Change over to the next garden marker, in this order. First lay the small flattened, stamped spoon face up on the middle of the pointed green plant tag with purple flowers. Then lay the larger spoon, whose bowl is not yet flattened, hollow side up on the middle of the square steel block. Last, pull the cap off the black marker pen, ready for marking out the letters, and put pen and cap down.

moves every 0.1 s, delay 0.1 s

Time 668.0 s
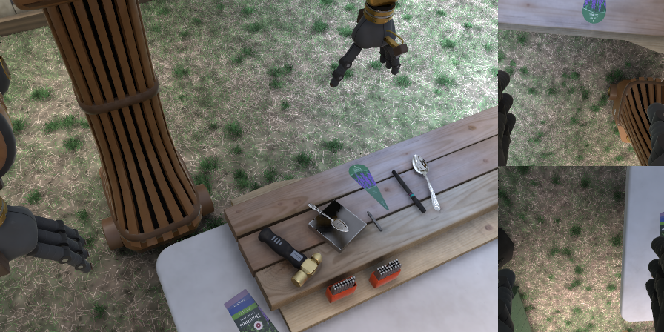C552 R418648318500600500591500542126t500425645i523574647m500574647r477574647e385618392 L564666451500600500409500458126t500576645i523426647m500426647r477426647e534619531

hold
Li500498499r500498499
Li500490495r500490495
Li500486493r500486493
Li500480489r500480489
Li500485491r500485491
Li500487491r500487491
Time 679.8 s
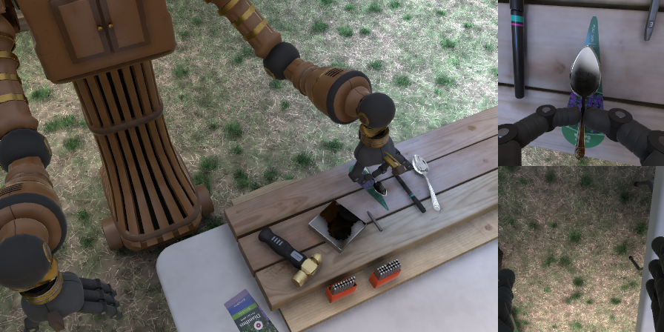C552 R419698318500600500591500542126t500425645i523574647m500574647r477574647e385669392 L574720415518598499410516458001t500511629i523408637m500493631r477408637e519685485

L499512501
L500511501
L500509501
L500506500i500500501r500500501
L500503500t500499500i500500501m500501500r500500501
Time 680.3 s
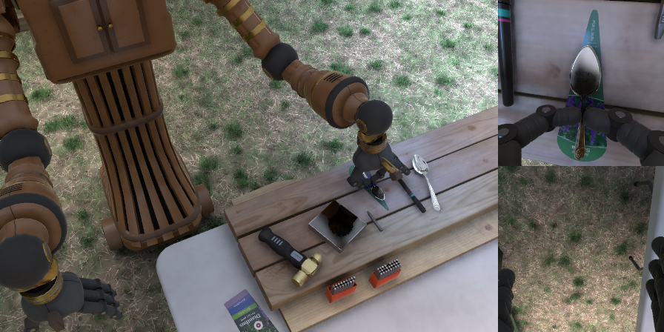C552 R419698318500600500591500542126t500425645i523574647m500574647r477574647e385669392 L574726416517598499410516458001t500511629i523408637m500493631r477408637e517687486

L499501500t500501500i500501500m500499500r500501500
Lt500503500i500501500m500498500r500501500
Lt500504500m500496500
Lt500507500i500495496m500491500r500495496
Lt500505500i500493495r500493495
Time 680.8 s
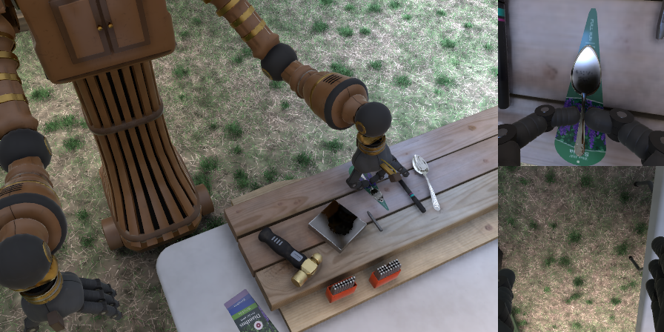C552 R419698318500600500591500542126t500425645i523574647m500574647r477574647e385669392 L574727416518598499410516458006t500514629i523408637m500490631r477409637e517687486

Li500493495r500493495
hold
L500499500i500496497r500496497
L500495500i500496497r500496497
L500489500
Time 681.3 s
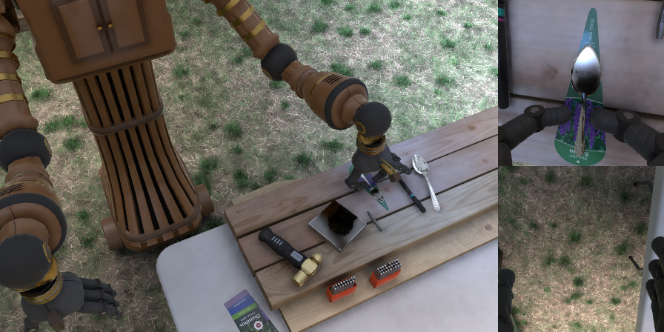C552 R419698318500600500591500542126t500425645i523574647m500574647r477574647e385669392 L574727415517598499410516458017t500518629i523400631m500483631r477400631e517687486

L502480501
L506473501499502500500
L519472501498505501500
L531475503497509502500
L544485504496512503500
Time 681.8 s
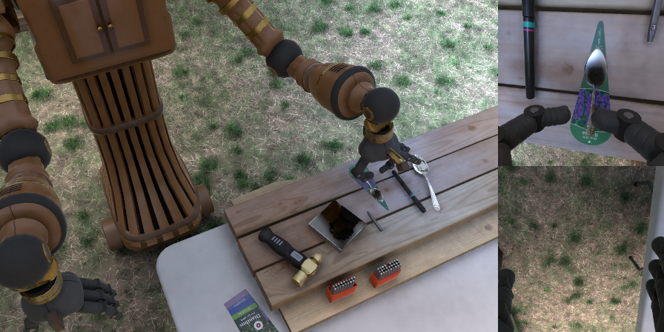C552 R418698318500600500591500542126t500425645i523574647m500574647r477574647e385669392 L580715416517599496408514463017t500518629i523398629m500483631r477398629e524680486

L550496504495513503500
L548502503495512503500
L542504503496510502500
L535508502497508501500
L527513502498506501500
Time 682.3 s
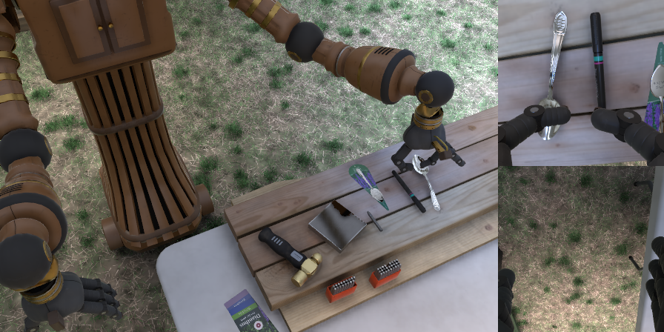C552 R419698318500600500591500542126t500425645i523574647m500574647r477574647e385669392 L604714418509599486402506483017t500518629i523398629m500483631r477398629e534663479

L517515501
L507514500
L501509500
hold
L500500500
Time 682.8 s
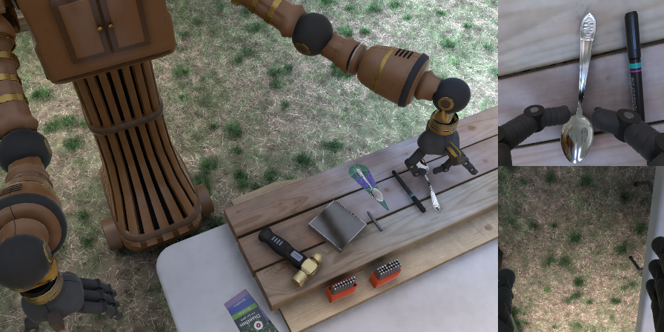C552 R419698318500600500591500542126t500425645i523574647m500574647r477574647e385669392 L610720418507598484401505487017t500518629i523398629m500483631r477398629e535658475

hold
hold
L500505500500501500500
L501512501
L501514501500501500500
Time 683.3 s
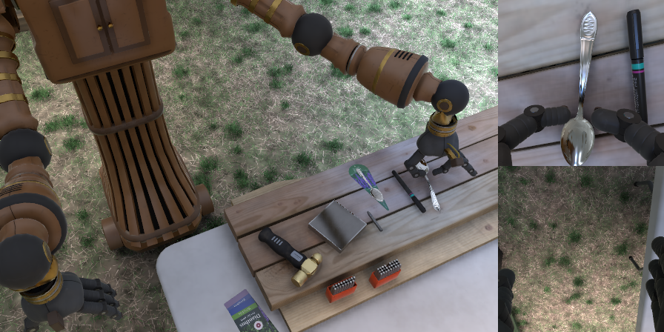C552 R419698318500600500591500542126t500425645i523574647m500574647r477574647e385669392 L611723418507598484401505488017t500518629i523398629m500483631r477398629e535656474

L501511501
L501507501
hold
hold
Lt500499500m500501500
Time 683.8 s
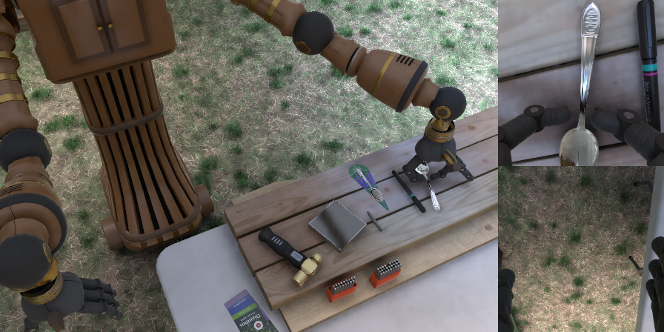C552 R419698318500600500591500542126t500425645i523574647m500574647r477574647e385669392 L611726418507598484401505488017t500518629i523398629m500483631r477398629e535655472

Lt500495500m500505500
hold
Lt500495500m500505500
Lt500496500m500505500
Lt500497500m500505500
Lt500497500m500505500
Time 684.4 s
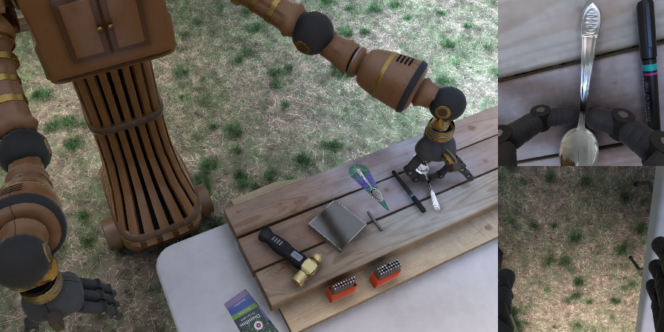C552 R419698318500600500591500542126t500425645i523574647m500574647r477574647e385669392 L611726418507598484401505488005t500513629i523398629m500490631r477398629e535655472

Lt500496500m500506500
Lt500500499m500502498
Lt500498498i500505504m500505496r500505504
Lt500498497i500506505r500506505
Lt500496498i500506505m500506497r500506505
Li500506505r500506505
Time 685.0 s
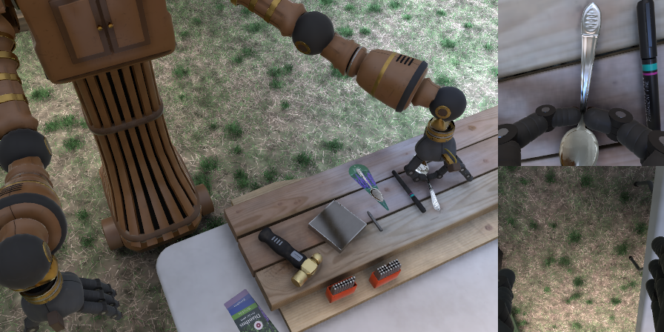C552 R419698318500600500591500542126t500425645i523574647m500574647r477574647e385669392 L611726418507598484401505488001t500511629i523402633m500492630r477402633e535655472

Li500506505r500506505
Li500507505r500507505
hold
L500497500
L500492500i500503502r500504502
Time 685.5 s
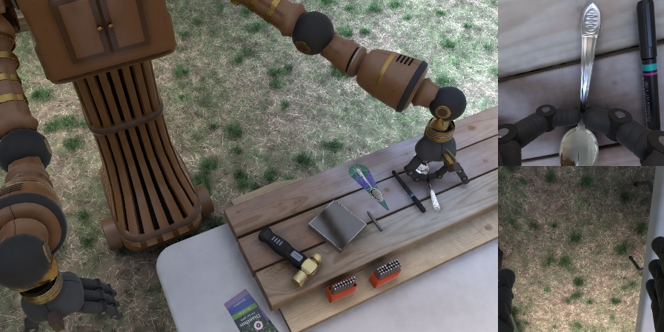C552 R419698318500600500591500542126t500425645i523574647m500574647r477574647e385669392 L611726418507598484401505488001t500511629i523410639m500493631r477410639e535655472

L499485500i500504502r500504502
L497477499r500504502
L491473495r500505502
L481471490500501500500i500503501r500504502
L469478484500502500500
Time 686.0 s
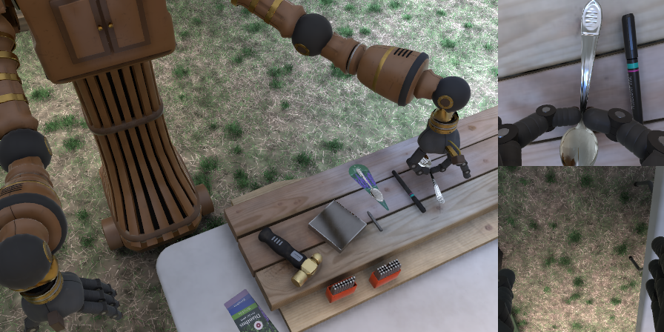C552 R419698318500600500591500542126t500425645i523574647m500574647r477574647e385668392 L608716417508598484401506488001t500511629i523415642m500493631r477416642e534661477

L460489478500503501500
L455498475500503501500
L454501475500503500500
L454501475500503501500
L455500475500504501500
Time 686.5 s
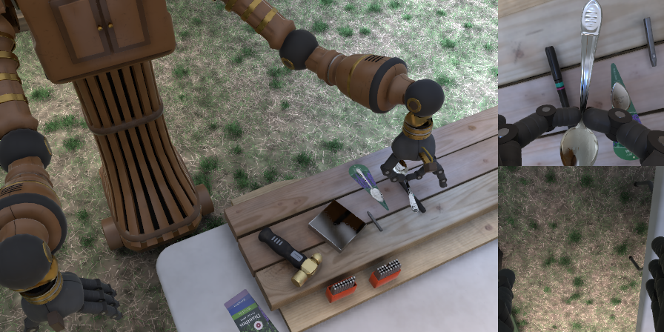C552 R419698318500600500591500542126t500425645i523574647m500574647r477574647e385668392 L586712404507598484400506493001t500511629i523417642m500493631r477418643e525674476

L455500475500504500500
L455501476500503500500
L456501477500502501500
L459501478500502501500
L465503481
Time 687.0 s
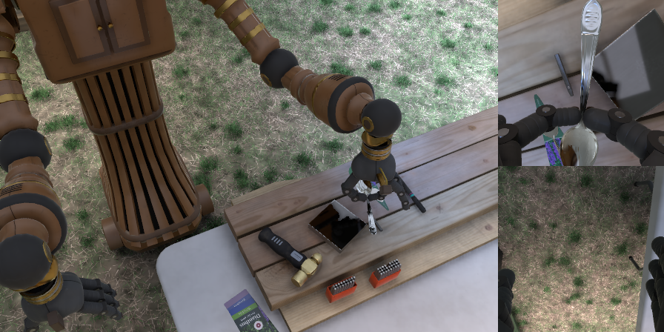C552 R419698318500600500591500542126t500425645i523574647m500574647r477574647e385668392 L561712390506598483400505499001t500511629i523417642m500493631r477418643e512681468

L473505485500501500500
L482506490
L490507495
L496506498
hold
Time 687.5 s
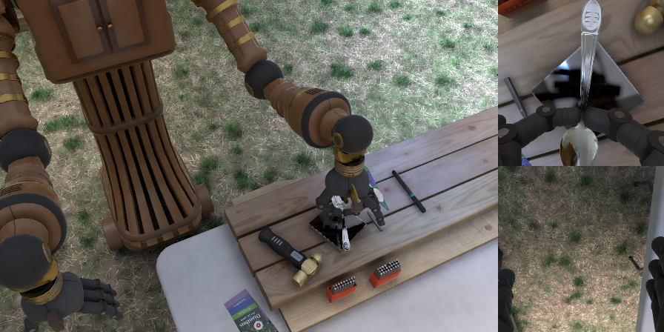C552 R419698318500600500591500542126t500425645i523574647m500574647r477574647e385669392 L551715384505598483400506500001t500511629i523417642m500493631r477418643e506684465

hold
hold
hold
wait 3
L499506501
L498513501
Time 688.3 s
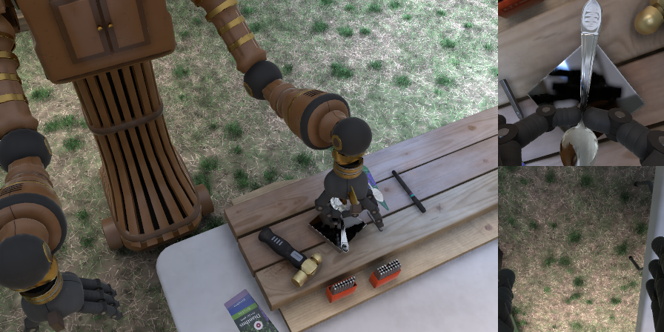C552 R419698318500600500591500542126t500425645i523574647m500574647r477574647e385668392 L551717384505598483400506500001t500511629i523417642m500493631r477418643e506684465

L498514501
L499510500t500498499m500504498
L500506500t500499499m500501499
Lt500501500m500499500
L500500501t500502500m500498500
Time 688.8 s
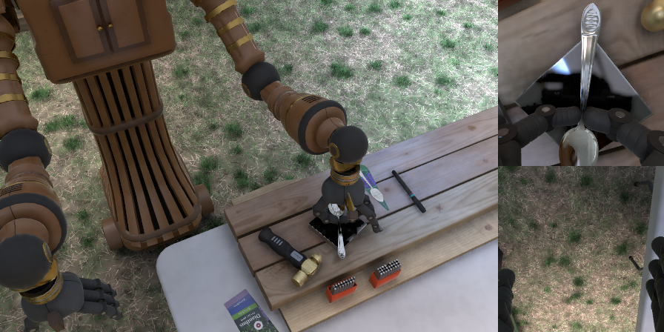C552 R419698318500600500591500542126t500425645i523574647m500574647r477574647e385669392 L550722384505598483400505500002t500511629i523417642m500492631r477418643e505686466

Lt500504500m500497500
Lt500505500m500496500
L500500500t500510500i500490495m500490499r500490494
Lt500507500i500485491r500485491
Li500485490m500493500r500484490
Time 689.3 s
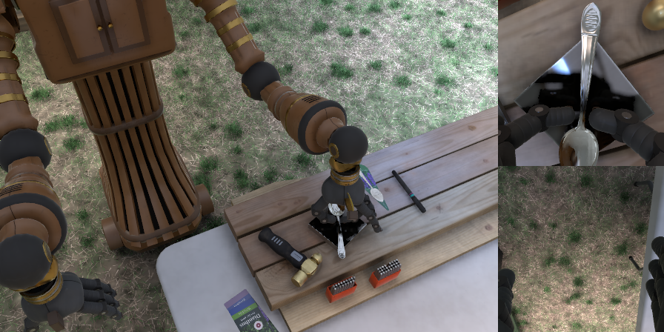C552 R419698318500600500591500542126t500425645i523574647m500574647r477574647e385669392 L550722384505598483400505500018t500519629i523409638m500484630r477410639e505686466

Li500491493r500489492
L500498500i500493494r500494495
L500495500r500497497
L500490501r500496496
L502483502
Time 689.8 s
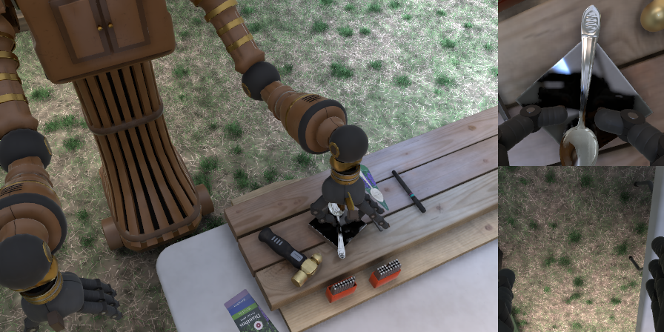C552 R419698318500600500591500542126t500425645i523574647m500574647r477574647e385669392 L550720384505598483400505500023t500521629i523398630m500480631r477401632e505685466

L506479505
L516479512501498501500
L526483518502495501500
L534491524504492501500
L538499528505489502500
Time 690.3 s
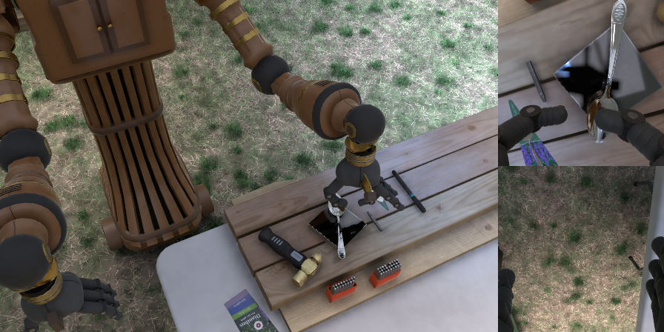C552 R419698318500600500591500542126t500425645i523574647m500574647r477574647e385668392 L561711392505599487400505493023t500521629i523398629m500480631r477401632e514681468

L540501529505488502500
L541502528505488502500
L541503529505488503500
L540502528505488503500
L537504526504490502500
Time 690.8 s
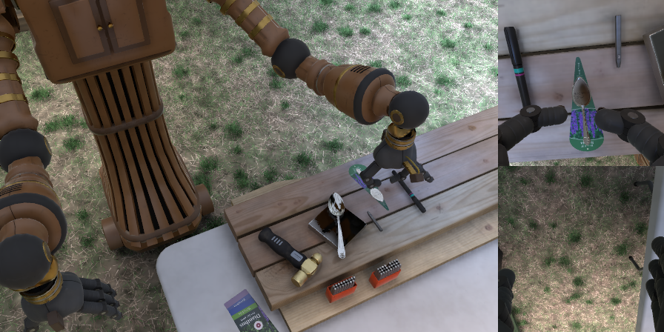C552 R419698318500600500591500542126t500425645i523574647m500574647r477574647e385669392 L583713408501600497404501471023t500521629i523398629m500480631r477401632e525671472

L533507524503492501500
L525511518502495501500
L516514512501498500500
L508513506
L503510502
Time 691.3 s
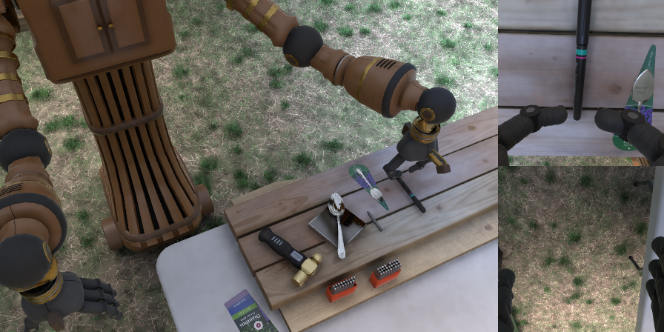C552 R419698318500600500591500542126t500425645i523574647m500574647r477574647e385669392 L595719417500600501407500463023t500521629i523398629m500480631r477401632e530664473

L500505500
hold
hold
L500505500
L500511500500499500500
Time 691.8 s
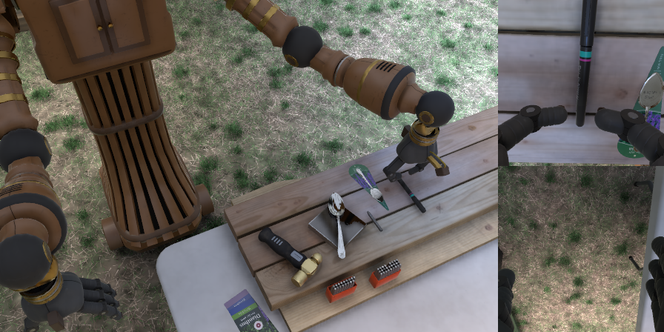C552 R419698318500600500591500542126t500425645i523574647m500574647r477574647e385668392 L595721417500600500407500463023t500521629i523398629m500480631r477401632e530665472

L500513500
L500513500t500496500m500504500r500497497
L500510500t500495500m500505500
L500506500t500495500m500505500
L500502500t500496500m500505500
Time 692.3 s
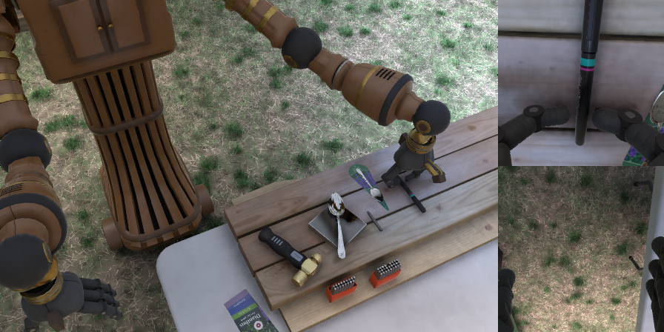C552 R419698318500600500591500542126t500425645i523574647m500574647r477574647e385668392 L595727417500600500407500462016t500518629i523398629m500484631r477402633e529664471

Lt500497500m500505500r500496496
Lt500497500m500505500
Lt500496500m500505500
Lt500496500m500505500
Lt500499498m500504497
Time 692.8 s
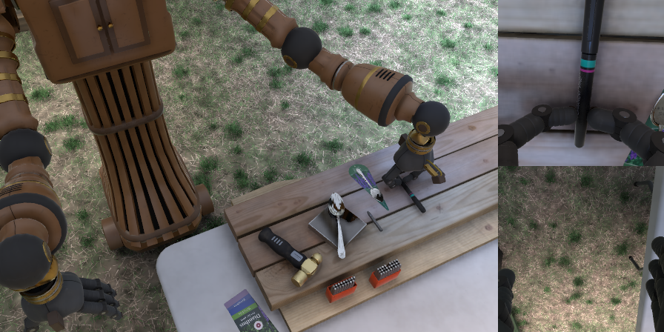C552 R419698318500600500591500542126t500425645i523574647m500574647r477574647e385669392 L595727417500600500407500462007t500514630i523398629m500490632r477402633e529665471

Ri500505498r500505498 Lt500495495i500505504m500511492r500499499
Ri500514493r500514493 Lt500490492i500506505m500518487r500502501
Ri500523487r500523487 Lt500489493i500506505r500505504
L499500500t500489494i500506505m500518489r500506504
Ri500513491r500513491 Lt500489494i500506505r500506504
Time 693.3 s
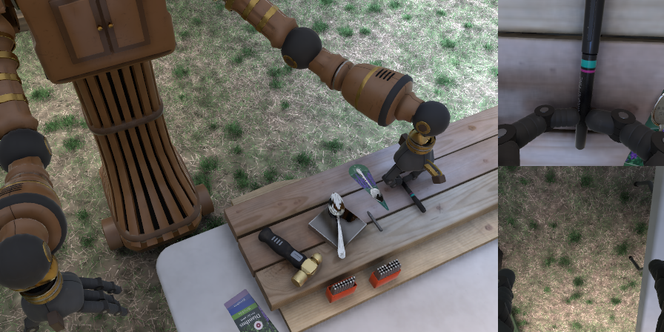C552 R418698318500600500591500542126t500425645i523593637m500574647r477593637e385668392 L595727417501600501407501462004t500513628i523404634m500492630r477405636e529665471

Ri500510492r500510492 Li500507505r500505504
Lm500518488r500504503
hold
Rt500504500m500496500 Li500507504r500504502
R504499501500503499500t500512500m500488500 L499497500
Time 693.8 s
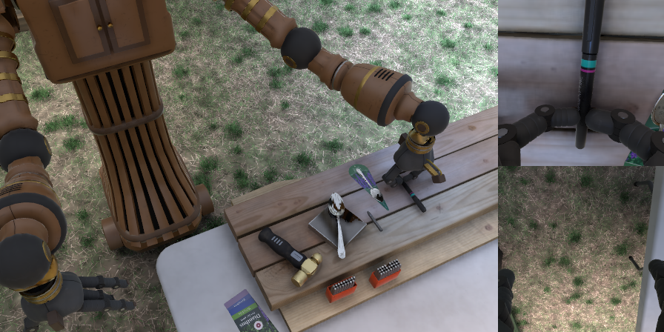C552 R418698318500600500591500542126t500425645i523603629m500573647r477603629e385669392 L595727417502600501407502462004t500513628i523408637m500492630r477408638e529665471

R508498501500506497500 L498491500
R511496502500508496500t500510499m500490499 L499482500i500507504
R513495502500510495500t500508499m500490499 L498473499i500507504
R517494503500513494500t500507500m500489500 L492465494
R519494504500514493500t500506500m500488500 L483465487500501500500i500505503
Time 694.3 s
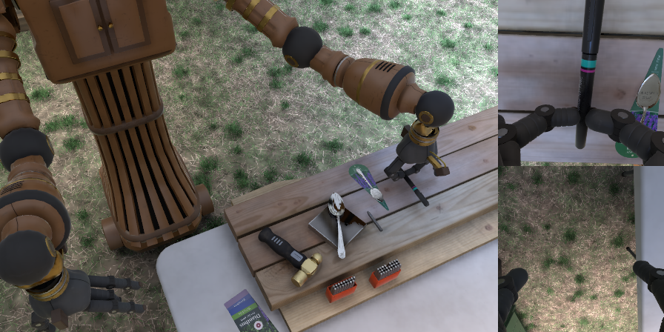C552 R425696319508600499596493526097t500440645i523603629m500555646r477603629e387668392 L593716416500600500407501462004t500513628i523418643m500492630r477416643e530665473

R520493504501515492500t500506500m500487500 L471475478499505500500
R521493504502516492500t500507500m500488500 L462487472498510500500
R522492504503516492500t500508500m500488500 L458495468497515499500
R522492505503515492500t500509500m500488500 L457498468496517499500
R522492506503515492500t500509500m500488500 L457499469495519499500
